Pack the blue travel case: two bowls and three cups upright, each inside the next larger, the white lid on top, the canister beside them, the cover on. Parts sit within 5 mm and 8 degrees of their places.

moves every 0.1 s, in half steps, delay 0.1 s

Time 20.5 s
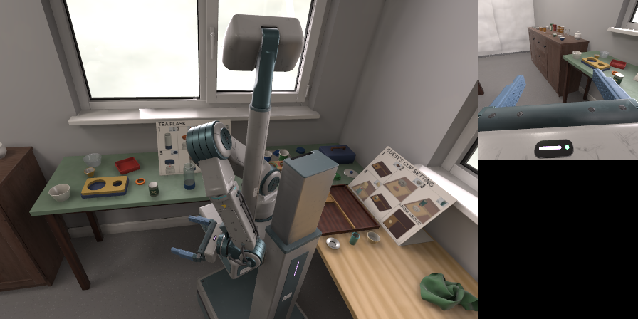C534 R463664388405507529528487595110e485582392

hold
B503500504
B509500514
B519500529
B528501543
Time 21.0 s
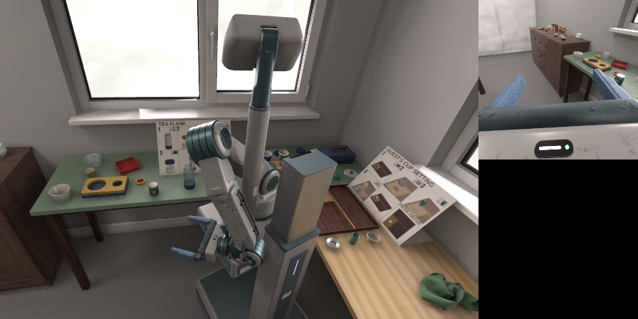C534 R463664388404507527526487596110e484582393

R500500500 B536502556
B542503564
B546503569
B548503572
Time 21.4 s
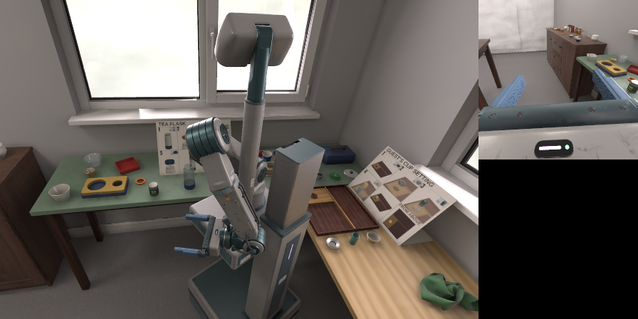C534 R463664389401507510509487599110e483582397

B549504574
B548504573
B545503567
B540502557
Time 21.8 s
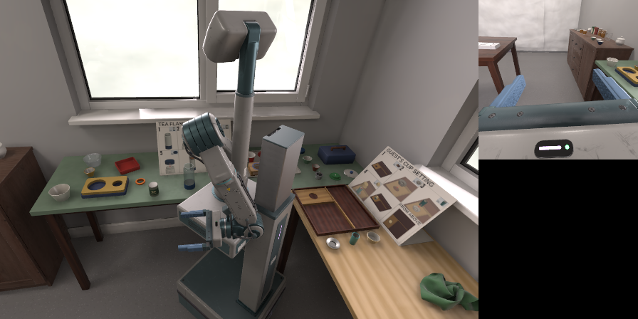C534 R462664390401507488487487598110e480582403

B534502549
B526501538
B516501524
R500500500 B507501510
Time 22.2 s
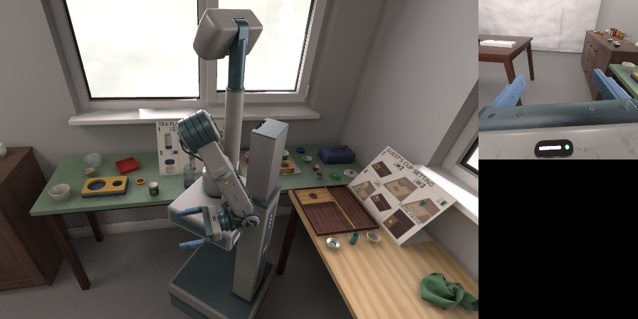C534 R460664391404507475474487596110e476582407

hold
hold
R473504498503502498500e502486513 B500500500
R442508493506506498500e501476524
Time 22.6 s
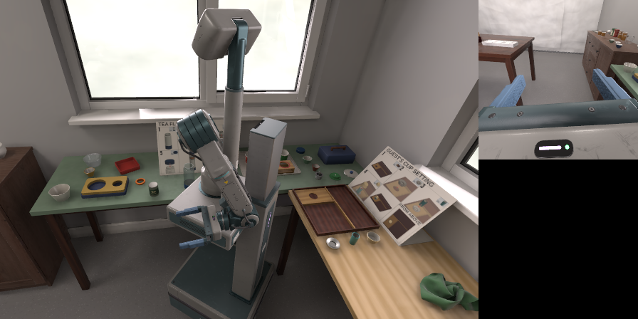C534 R460665391404507474473487595110e476582407

R416512491509508496500e476478528
R400516490510510493500
R388516494510510490500
R386518498510510490500
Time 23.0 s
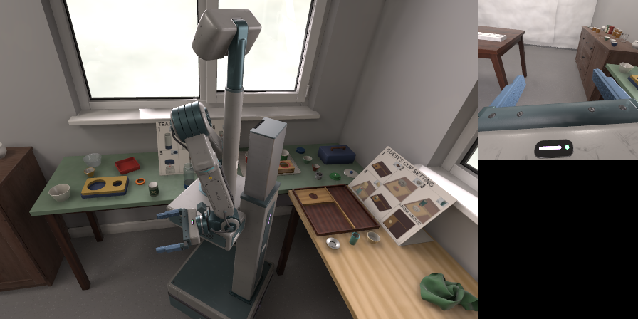C534 R440668389403512481479481596110e470578412

R389518506510512490500
R390518513510512487500
R391520522509512486500
R395520534508512487500
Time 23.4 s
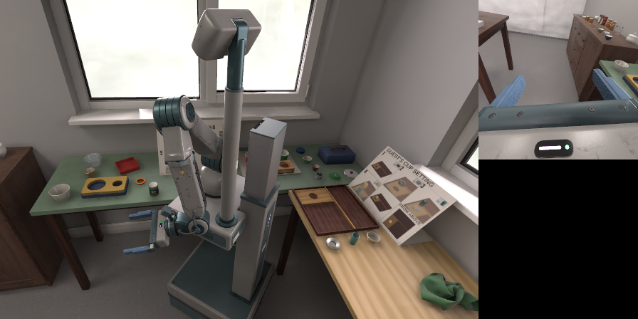C534 R416672391403522491486475596110e458576419

R402520546506514485500
R407520560505514484500
R417518573504514482500
R426518584502512483500
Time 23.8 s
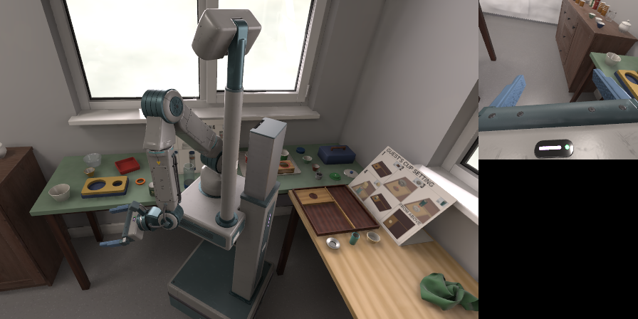C534 R395676401405532502493472596110e448575428

R436518594501512484500
R442520599501514484500
R449520601500514483500
R453520603498514481500
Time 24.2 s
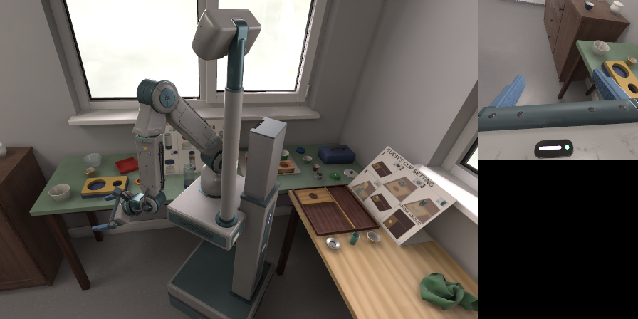C534 R381680421411543512499471596110e442572439

R460518606497514482500
R465518609495516484500
R470518610494516485500
R472518609494514485500
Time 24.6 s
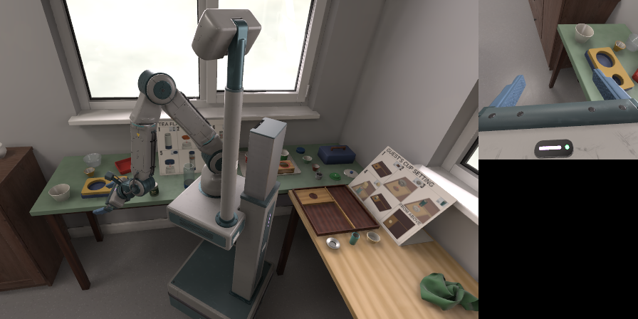C534 R372685444419555520506474596110e438569452

R469518609494514485500
R464516608492514486500
R460514606492512489500
R456512604492512489500
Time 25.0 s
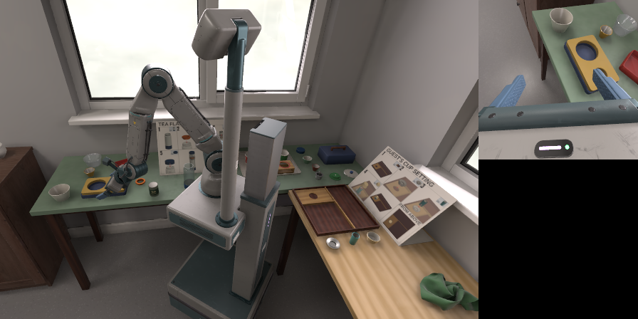C534 R365689467427564524513478597110e435568464

R452512602492512489500
R449512599493512490500
R446512598492510493500
R441510595492510493500
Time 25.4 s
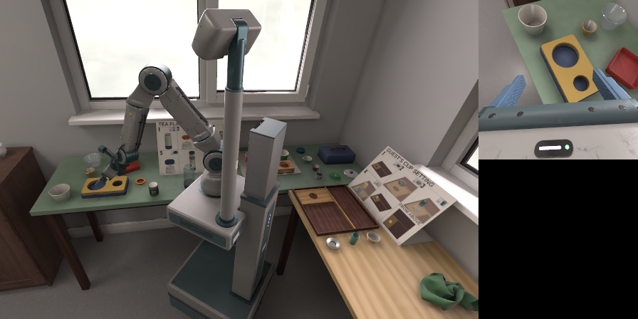C534 R354691489435571526520483596110e431570475

R441510595492510493500
R439508591492508493500
R437508593492508493500
R436508591491510494500
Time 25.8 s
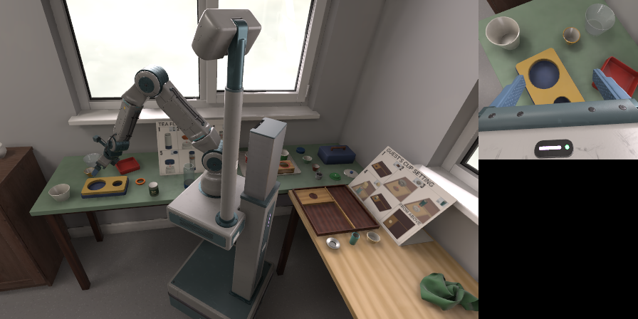C534 R340694509440576526526487596110e425575484

R435508589492510496500
R435506589492508496500
R435506589492508496500
R435508589492510496500
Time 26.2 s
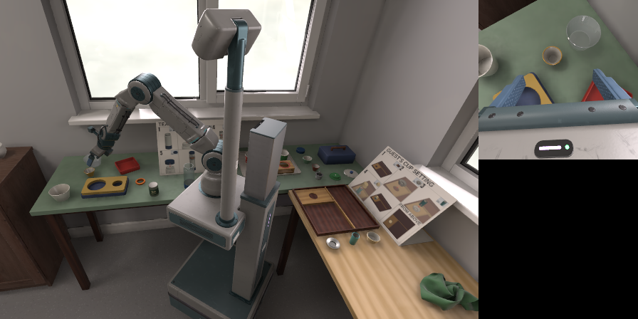C534 R326695529445580525532493595110e416584489

R434508588493510498500
R434508588493508498500
R435508589492508496500
R438510584493510498500
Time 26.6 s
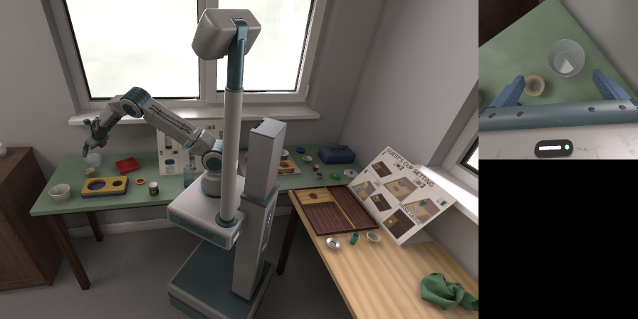C534 R311697548450583523538497593110e405600492

R453520561494506499500
R471526535
R488518517
R496506505501502502500
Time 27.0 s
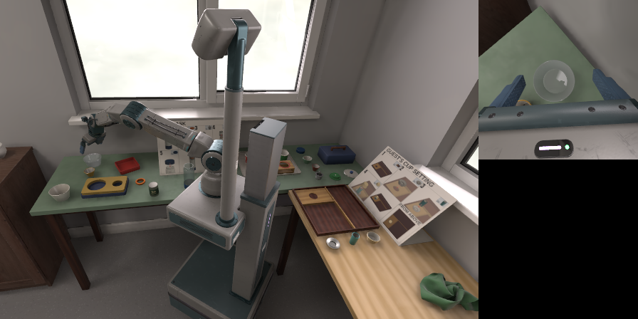C534 R302702559452585522541500591110e398618500

hold
hold
R496524491
R492548483
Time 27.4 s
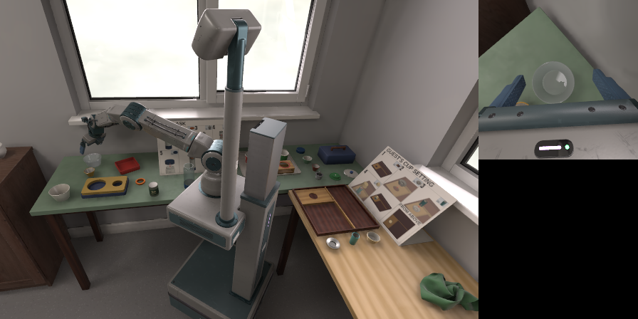C534 R302702559451584523542500591110e398620500

R492564483500498500500
R494564489
R496554495
R497538500
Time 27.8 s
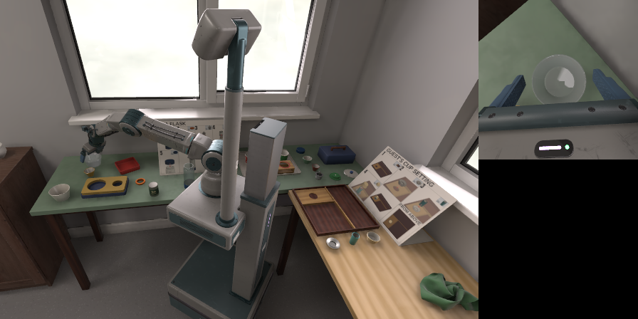C534 R301716556451585522541500591110e396627500

R498518501
hold
hold
R500500500500500500475
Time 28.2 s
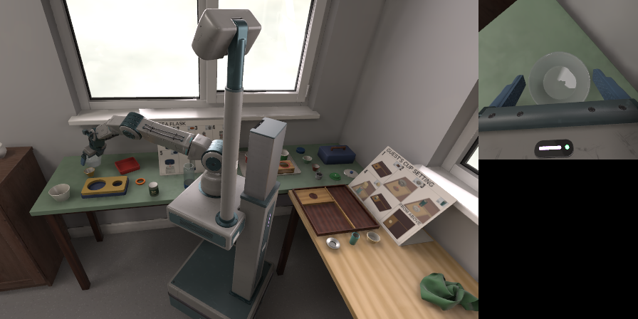C534 R300719556451584522541500591110e395631500

hold
hold
hold
R500496500
R501476502
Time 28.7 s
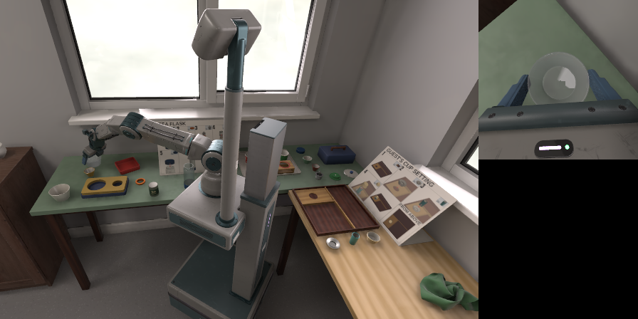C534 R300719556451584522541500591093e395631500

R502450499500500500490e510460500
R507422492e513438490
R512408483500498500500
R525412464500496500500
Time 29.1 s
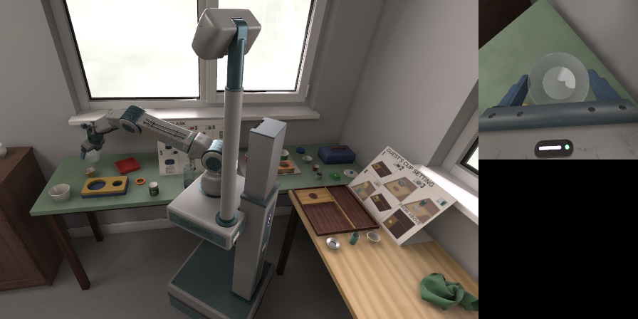C534 R301707555451584522541500591093e397623500

R539428443500494500500
R550456427500492500500
R557478417500490500500
R560494414499488498500
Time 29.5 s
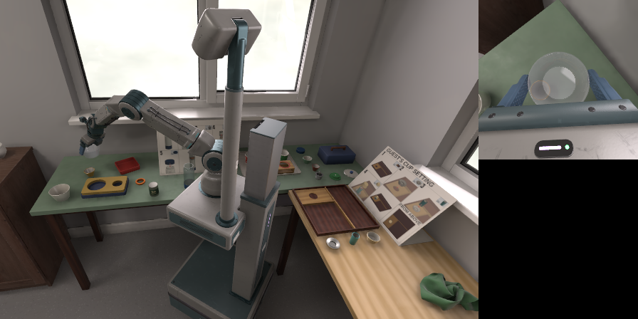C534 R310694543449584520536500593093e403603491

R562498413499488498500
R560502414499490498500
R561502411499490498500
R561500411500488500500
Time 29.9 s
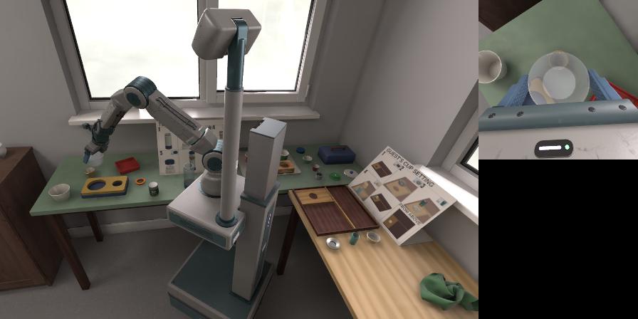C534 R323694524448584515529500596093e412588486

R560502414500488500500
R555516421499492498500
R549530428499492498500
R533538450
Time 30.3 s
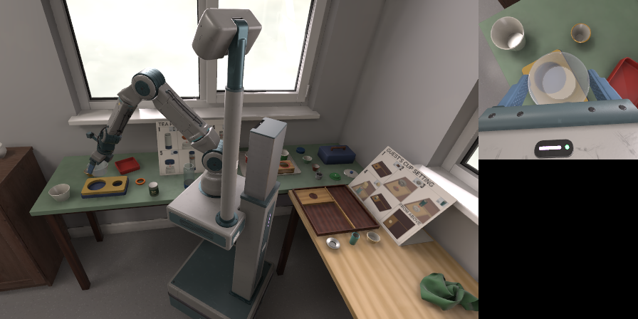C534 R336696506448584512521500598093e421579486

R519534476
R507524490
hold
hold
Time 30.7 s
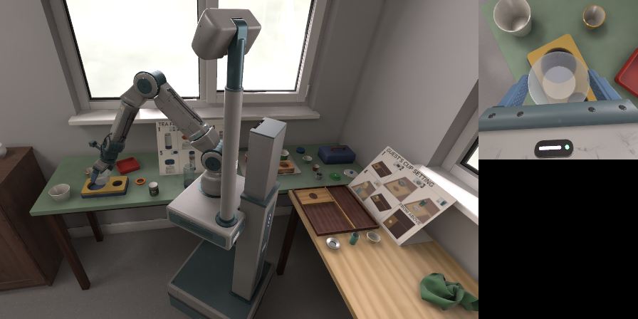C534 R340702501448585511520500598093e421580491

hold
R479508506
R458518511
R451532512
R459542509
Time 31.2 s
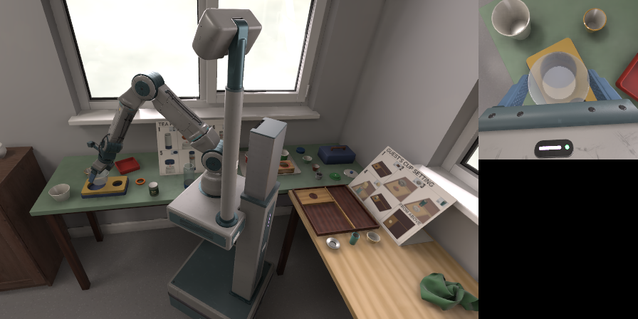C534 R335704502448585511520500598093e417583491

R476546505
R492544503e479534526
R501534502e487526522
R502524499e490518517
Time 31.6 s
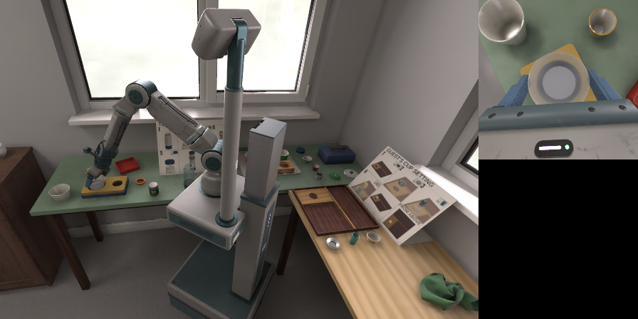C534 R330714503448585511520500598093e411592493

R500512500e494510509
R500504500e498504504
hold
hold
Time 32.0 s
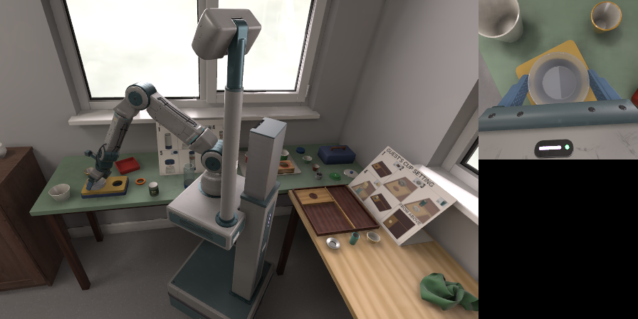C534 R330717503448584511520500598093e409594495

R500500500500500500517
hold
hold
hold
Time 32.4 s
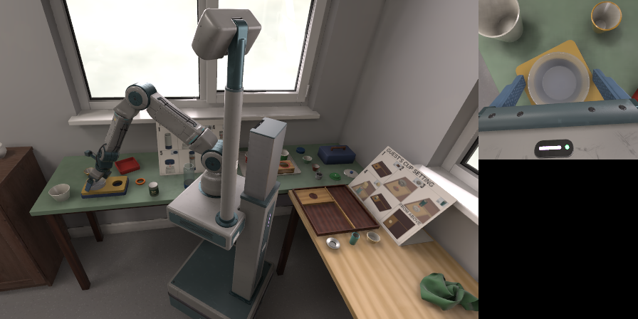C534 R330717503448584511520500598110e409594495

R500486500
R500460500
R490436493500498500500
R468424481500494500500
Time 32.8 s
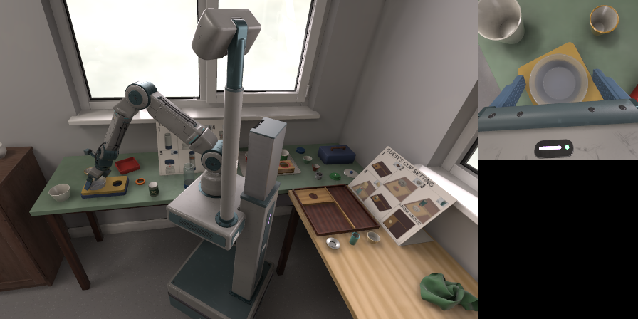C534 R330713503448584511520500598110e411591493

R439438463500490500496
R417468450500488497500e472528411
R405492444500488497500e461554425
R405500444500486497500
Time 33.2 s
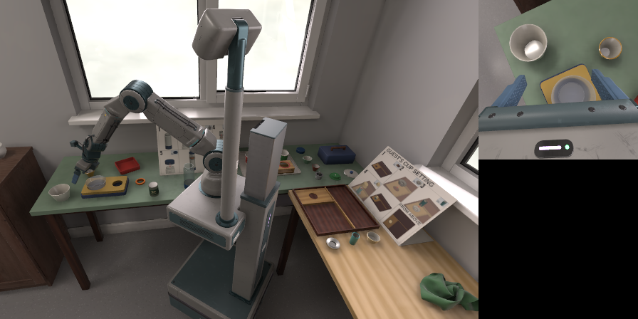C534 R318701496447585507513500599106e410590476

R421504452500488500500
R445516467500492500500
R468518481
R487510492
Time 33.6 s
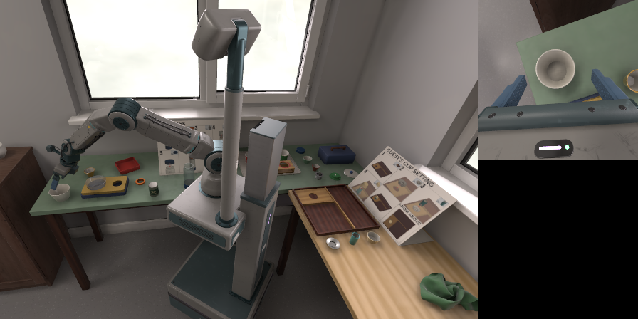C534 R301703485448586503505500600106e402603466

hold
hold
hold
R491514502
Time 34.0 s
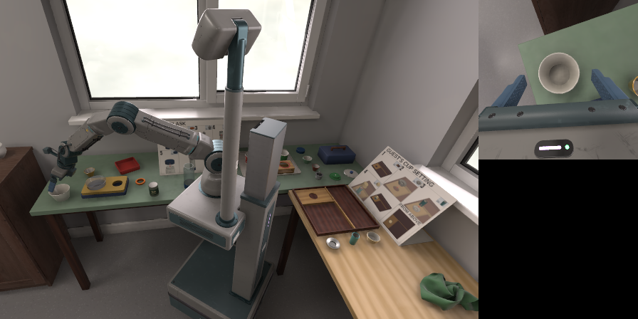C534 R300704484448586502505500600106e401605466

R482530503501500502500
R481544502
R487542500
R493534500
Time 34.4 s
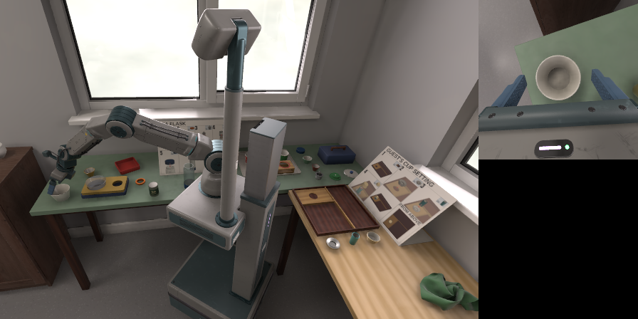C534 R297710485448585503505500600106e398611466

R496526501
R498514501
hold
hold
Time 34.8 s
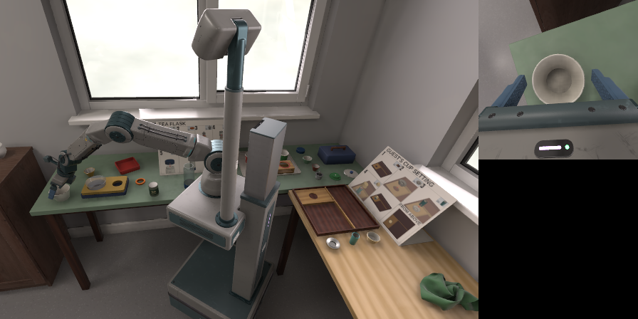C534 R296716485448585503505500600106e396615467

R500500500
R500500500500500500470
hold
hold
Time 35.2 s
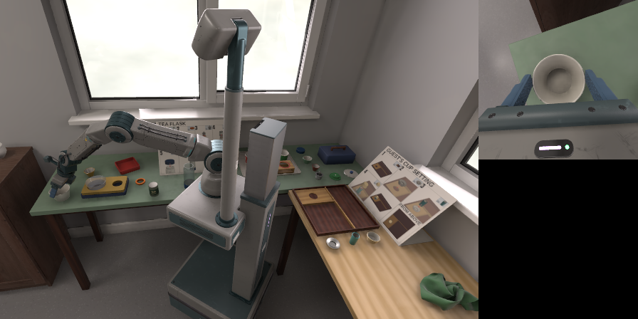C534 R296716485448585503505500600085e396615467

hold
R500494500
R500474500
R503448500
R510422503
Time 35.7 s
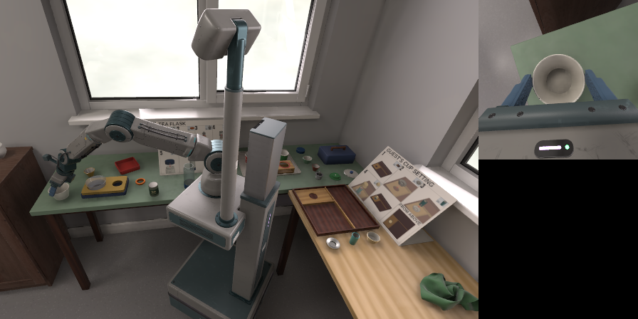C534 R295712485448585503505500600085e397614467

R522408506500502500500
R545412516500504500500
R568430524500506500500
R587456532499508498500
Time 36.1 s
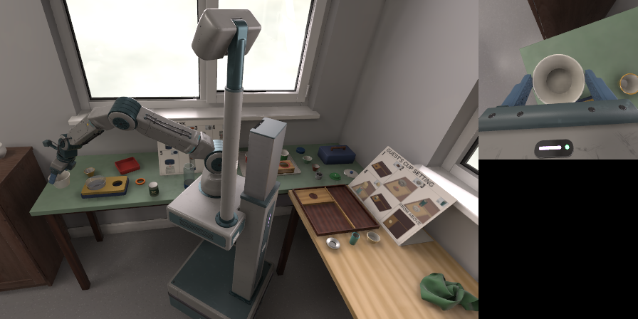C534 R302694487447585504507500600085e404600465

R598478534499508498500e554424532
R602494536499508498500
R602500536499508498500
R598510534499508498500
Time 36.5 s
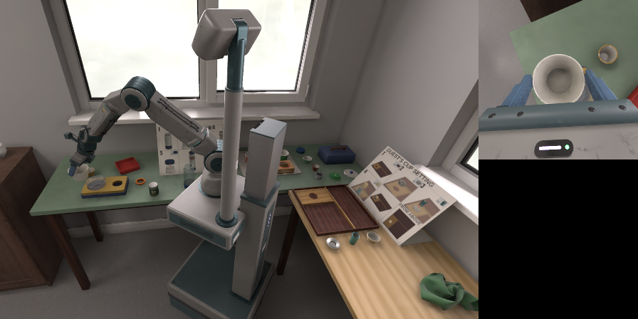C534 R323690495448585507513500599085e416583471

R591518531500506500500
R565528523500504500500
R537532512
R515524504
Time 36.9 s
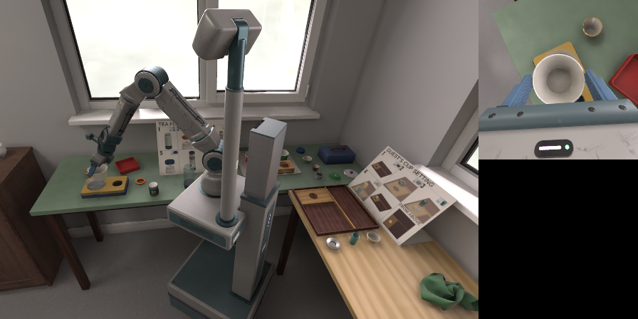C534 R340694501448585509517500599085e424575484

hold
hold
hold
R475510504
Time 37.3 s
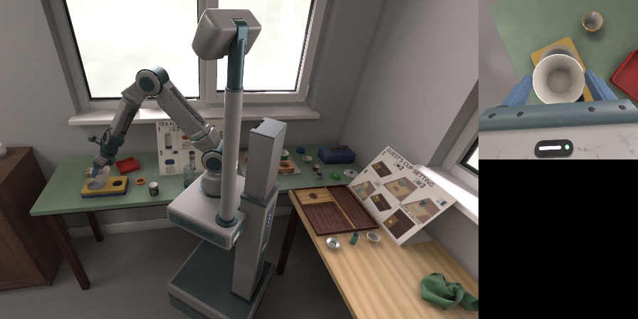C534 R341696501448585509516500599085e424576488

R454520509
R450538510
R460548507
R476550505
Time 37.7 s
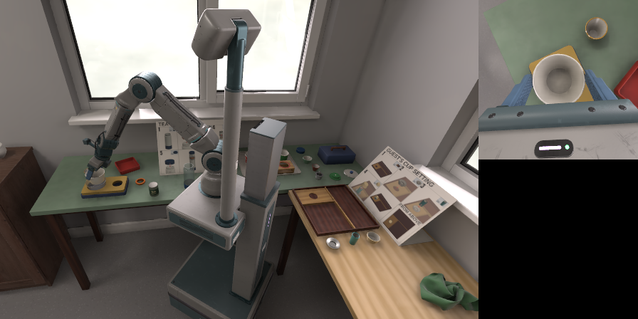C534 R332702502449585509516500599085e418582486

R492548503
R500540500
R500528500
R500514500
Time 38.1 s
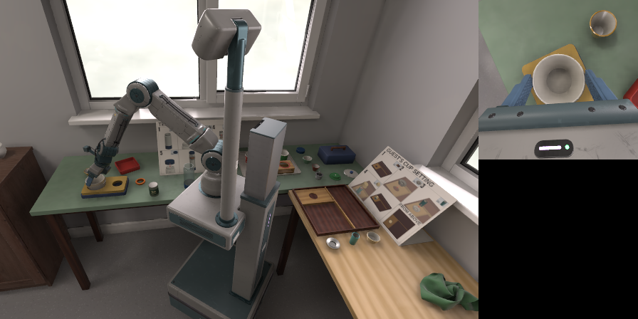C534 R330712503448585509517500599085e412590493

hold
hold
R502502499502500499515
hold
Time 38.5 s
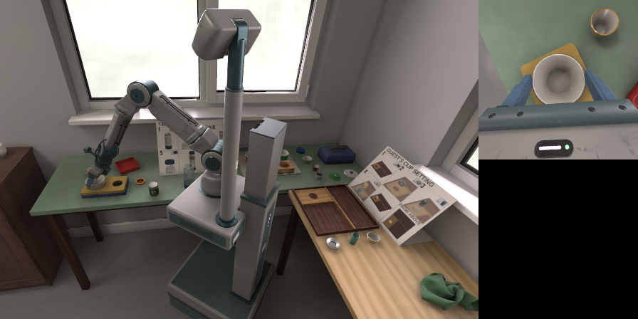C534 R330712503448585509517500599085e412591495

hold
hold
R501496502
R501474502
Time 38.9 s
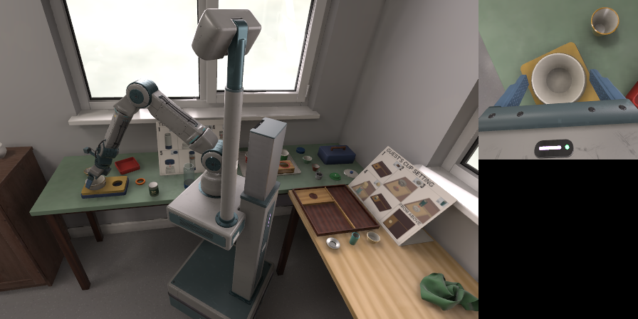C534 R330713503449585509517500599100e411591493

R505448504
R527422519500504500500
R554412542499508498460
R578410564500512500460
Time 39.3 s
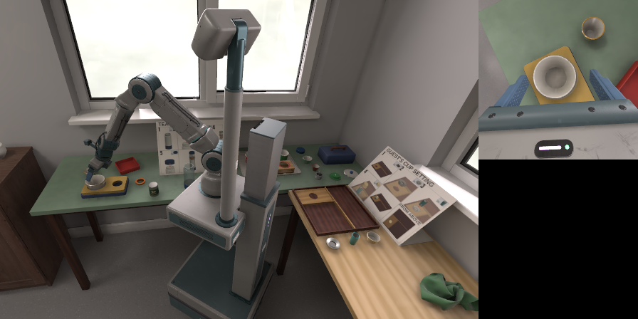C534 R334700506449585510519500598100e416584489

R594416574500512500460
R602420578499514498460e594434514
R603422580499514498460e594442502
R603422580500514500485e592448488
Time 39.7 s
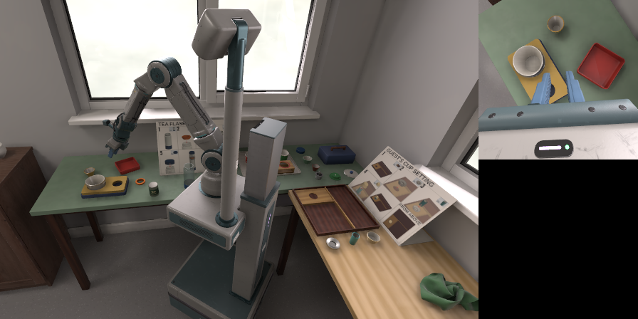C534 R354682522450585514528500596015e435568490

R605424579500516500500e590456482
R606426580500516497500e588462484
R610430582500516497500e585470486
R613434583499518498500
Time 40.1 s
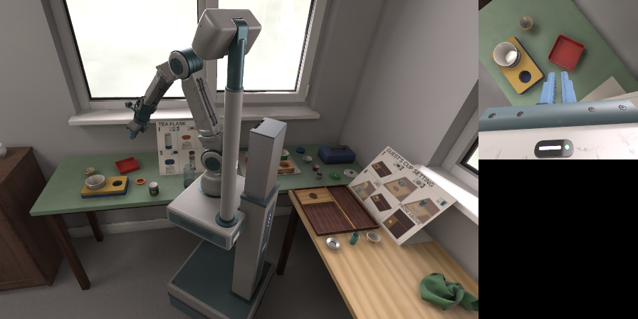C534 R376665539452585520538500592008e455558488

R614440582500518500500
R618448584502520499500
R621456584500522497500
R624464584500524497500
